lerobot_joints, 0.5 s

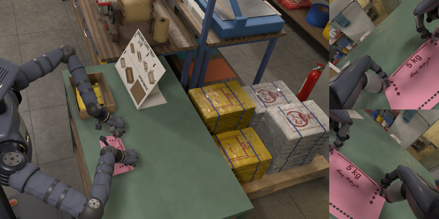R joints 74 43 -94 110 35 -58 72, 557 -112 867, 7 7 -100, 98 20 8, 1, tips 15 37 124, 23 54 126, 7 53 125, -10 43 56, -22 42 51. L joints 97 30 -123 108 36 -50 97, 553 71 867, 7 -7 -100, -98 20 -8, 0, tips 16 -34 125, 18 -50 125, 8 -48 125, -10 -43 56, -22 -42 51. Torso joints 685. Base. Camera 245 -1033 2270, 31 62 -72, 93 -34 11
{"right_j1.pos": 73.7, "right_j2.pos": 43.2, "right_j3.pos": -94.1, "right_j4.pos": 109.5, "right_j5.pos": 34.6, "right_j6.pos": -58.2, "right_j7.pos": 71.9, "right_grip.pos": 1, "right_thumb_x.pos": 15.2, "right_thumb_y.pos": 37.0, "right_thumb_z.pos": 124.4, "right_index_x.pos": 23.3, "right_index_y.pos": 53.6, "right_index_z.pos": 125.7, "right_middle_x.pos": 7.1, "right_middle_y.pos": 52.6, "right_middle_z.pos": 125.4, "right_ring_x.pos": -9.7, "right_ring_y.pos": 43.1, "right_ring_z.pos": 55.9, "right_little_x.pos": -21.9, "right_little_y.pos": 41.9, "right_little_z.pos": 50.8, "left_j1.pos": 96.7, "left_j2.pos": 30.0, "left_j3.pos": -123.3, "left_j4.pos": 108.3, "left_j5.pos": 35.6, "left_j6.pos": -50.2, "left_j7.pos": 97.5, "left_grip.pos": 0, "left_thumb_x.pos": 15.5, "left_thumb_y.pos": -34.0, "left_thumb_z.pos": 125.4, "left_index_x.pos": 18.0, "left_index_y.pos": -49.6, "left_index_z.pos": 125.1, "left_middle_x.pos": 7.6, "left_middle_y.pos": -48.3, "left_middle_z.pos": 124.5, "left_ring_x.pos": -9.9, "left_ring_y.pos": -42.9, "left_ring_z.pos": 56.1, "left_little_x.pos": -21.7, "left_little_y.pos": -41.5, "left_little_z.pos": 51.2, "t1.pos": 685.0, "forward.pos": 0.0, "left.pos": 0.0, "turn_left.pos": 0.0}

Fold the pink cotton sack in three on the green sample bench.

{"right_j1.pos": 73.6, "right_j2.pos": 43.2, "right_j3.pos": -94.2, "right_j4.pos": 109.4, "right_j5.pos": 34.5, "right_j6.pos": -58.0, "right_j7.pos": 71.8, "right_grip.pos": 84, "right_thumb_x.pos": 15.4, "right_thumb_y.pos": -3.4, "right_thumb_z.pos": 124.2, "right_index_x.pos": 23.9, "right_index_y.pos": 94.7, "right_index_z.pos": 125.6, "right_middle_x.pos": 6.2, "right_middle_y.pos": 93.5, "right_middle_z.pos": 126.0, "right_ring_x.pos": -10.0, "right_ring_y.pos": 41.2, "right_ring_z.pos": 61.5, "right_little_x.pos": -21.1, "right_little_y.pos": 38.9, "right_little_z.pos": 58.5, "left_j1.pos": 96.7, "left_j2.pos": 30.1, "left_j3.pos": -123.4, "left_j4.pos": 108.3, "left_j5.pos": 35.5, "left_j6.pos": -50.2, "left_j7.pos": 97.4, "left_grip.pos": 87, "left_thumb_x.pos": 15.1, "left_thumb_y.pos": 4.2, "left_thumb_z.pos": 124.0, "left_index_x.pos": 24.1, "left_index_y.pos": -97.4, "left_index_z.pos": 125.2, "left_middle_x.pos": 6.5, "left_middle_y.pos": -96.5, "left_middle_z.pos": 125.1, "left_ring_x.pos": -9.9, "left_ring_y.pos": -41.1, "left_ring_z.pos": 61.9, "left_little_x.pos": -20.7, "left_little_y.pos": -39.5, "left_little_z.pos": 58.6, "t1.pos": 685.0, "forward.pos": 0.0, "left.pos": 0.0, "turn_left.pos": 0.0}
